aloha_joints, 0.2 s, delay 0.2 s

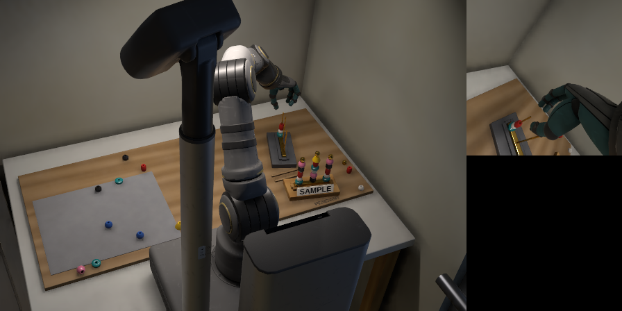R joints -1 29 -32 96 -31 40 79, 476 -291 160, 1 -6 -100, 12 -99 7, 29, tips 13 19 104, 20 61 105, 5 61 105. Torso joints 584. Base. Camera -686 390 1160, 67 -31 -67, -38 -92 5
[-0.019, 0.507, -0.555, 1.678, -0.533, 0.690, 1.381, 0.36, 0.013, 0.019, 0.104, 0.020, 0.061, 0.105, 0.005, 0.061, 0.105, 0.584, 0.000, 0.000, 0.000]

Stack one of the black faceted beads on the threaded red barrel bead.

[-0.177, 0.246, -0.569, 2.001, -0.709, 0.593, 1.399, 0.46, 0.013, 0.014, 0.105, 0.020, 0.063, 0.105, 0.005, 0.064, 0.106, 0.584, 0.000, 0.000, 0.000]
